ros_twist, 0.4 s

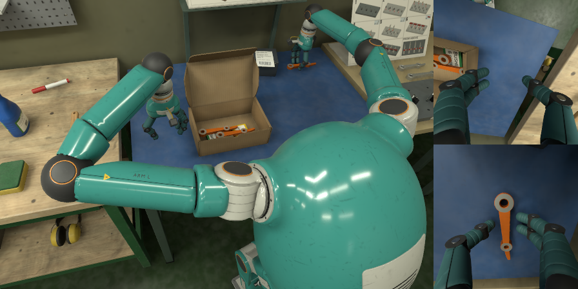R 644 -423 867, 0 1 -100, 97 -23 0, 36, tips 0 -27 145, 12 25 147, -12 26 147. L 389 291 992, 5 0 -100, 1 100 0, 56, tips 0 37 145, 12 -36 147, -12 -37 147. Base. Camera -157 410 1608, 55 -29 -78, -44 -90 3

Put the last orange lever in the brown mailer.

right_twist: {linear: {x: 0.000, y: -0.001, z: -0.006}, angular: {x: 0.00, y: 0.00, z: 0.00}}
right_gripper: {position: 0.008}
right_thumb: {thumb_x: 0.000, thumb_y: 0.025, thumb_z: -0.008}
right_index: {index_x: 0.000, index_y: -0.020, index_z: -0.005}
right_middle: {middle_x: 0.000, middle_y: -0.020, middle_z: -0.005}
left_twist: {linear: {x: 0.000, y: 0.000, z: 0.000}, angular: {x: 0.00, y: 0.00, z: 0.00}}
left_gripper: {position: 0.057}
left_thumb: {thumb_x: 0.000, thumb_y: 0.000, thumb_z: 0.000}
left_index: {index_x: 0.000, index_y: 0.000, index_z: 0.000}
left_middle: {middle_x: 0.000, middle_y: 0.000, middle_z: 0.000}
cmd_vel: {linear: {x: 0.000, y: 0.000}, angular: {z: 0.000}}
